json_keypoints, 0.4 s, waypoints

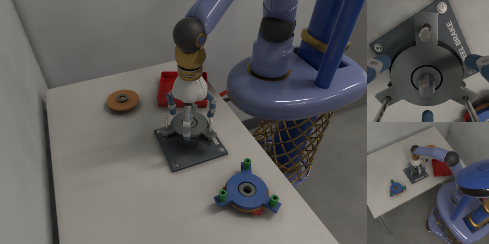R 455 210 97, 0 0 -100, -52 85 0, 105, tips 0 -60 147, 52 30 147, -53 30 147. Camera 673 758 647, -25 -68 -69, -94 35 -1
{"arm": {"points": [455.7, 209.6, 217.3, 487.7, 156.2, 97.2, 422.5, 262.8, 97.5], "thumb": [0.0, -60.4, 146.6], "index": [52.4, 29.9, 147.1], "middle": [-52.7, 30.0, 147.0]}}

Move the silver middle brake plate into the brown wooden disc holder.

{"arm": {"points": [454.9, 209.9, 206.1, 487.3, 156.8, 86.1, 422.4, 263.1, 86.2], "thumb": [0.0, -60.3, 146.6], "index": [52.9, 29.7, 147.1], "middle": [-52.4, 29.9, 147.0]}}
